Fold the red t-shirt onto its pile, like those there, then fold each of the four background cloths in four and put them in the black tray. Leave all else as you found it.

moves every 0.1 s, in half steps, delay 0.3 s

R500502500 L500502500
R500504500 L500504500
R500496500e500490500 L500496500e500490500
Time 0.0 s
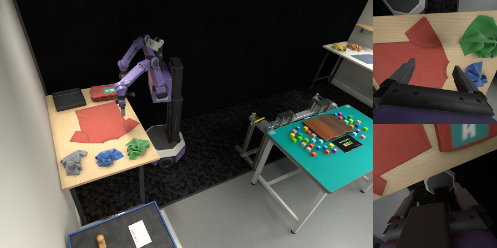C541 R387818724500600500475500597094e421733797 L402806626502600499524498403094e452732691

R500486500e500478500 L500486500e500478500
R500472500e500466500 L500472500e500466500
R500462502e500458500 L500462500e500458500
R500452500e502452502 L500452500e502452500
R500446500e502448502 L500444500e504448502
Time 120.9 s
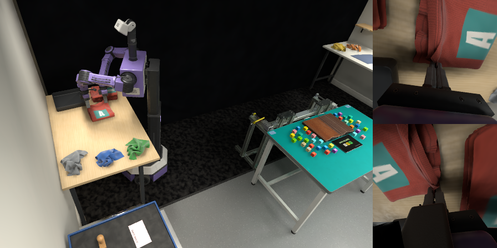C541 R346850700507599485461516590008e345768790 L312845679514597478546474415005e341743633

R500516500 L498514502
R498528500 L498520502
R500536500 L498522504
R500536500 L498522504
R502536502 L498524504
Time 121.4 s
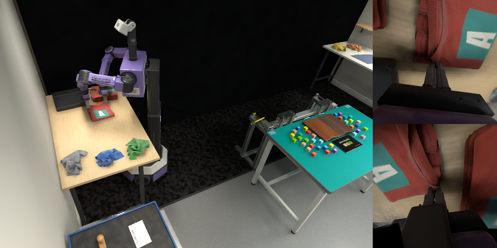C541 R346851700507599485461516591008e345769790 L312846679514597478546474415005e341744633

R500536504 L498522504
R500526504 L498518502
hold
L500508500
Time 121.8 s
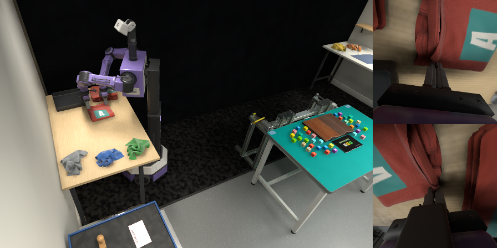C541 R346856700507599485461516591008e346771789 L312849680514597478546474415005e341746635

R502510500
hold
L500506502500500500540
L496504504500500500540
L494502508500500500540
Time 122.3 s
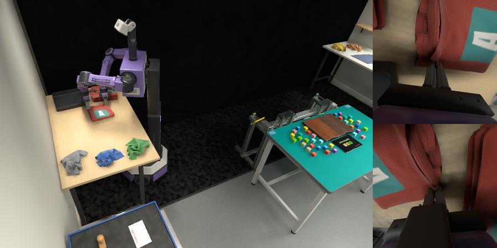C541 R346858701506599485461516590008e346772790 L311850680514597478546474415005e341747635

L492500510500500500525
L494500510
hold
hold
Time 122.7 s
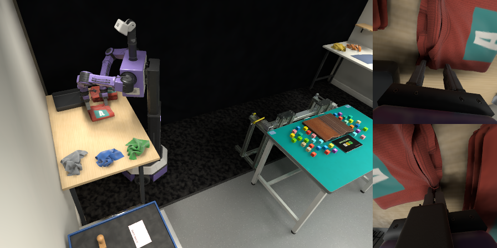C541 R346858701506599485461516590008e346772790 L311849681514597478546474415060e341747636

L498506500
hold
hold
hold
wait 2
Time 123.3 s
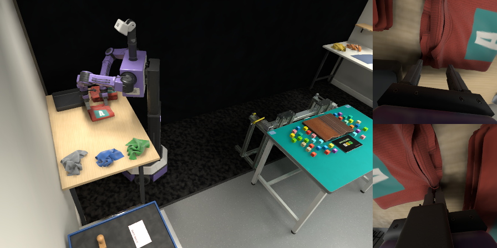C541 R346858701506599485461516590008e346772790 L310849682514597478546474415060e341747636

L500508506
L500512510
L499516512
L499518512
L500522508
L500524504
L500526502
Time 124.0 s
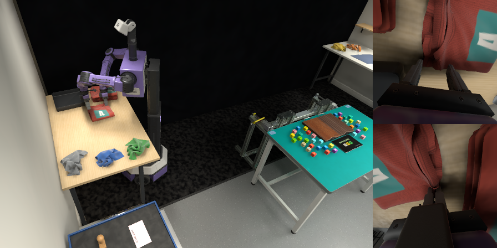C541 R346858701506599485461516590008e346772790 L310850684514597478546474415060e341749638

L498522500
L500518500
L500512500
hold
